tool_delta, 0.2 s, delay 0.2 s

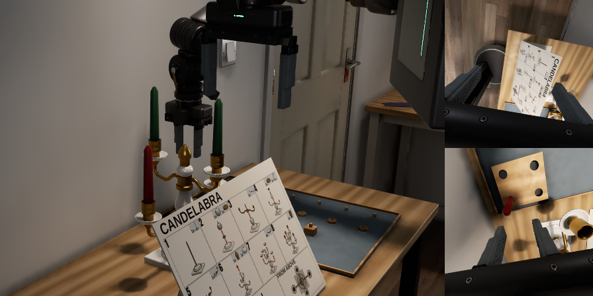R -70 501 1528, 1 100 0, 86 -1 -51, 42. L 38 199 872, 0 100 0, -83 0 55, 110. Camera 1507, 1 31 95, 100 -3 0

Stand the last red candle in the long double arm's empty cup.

R515479528501500500500 L500500500
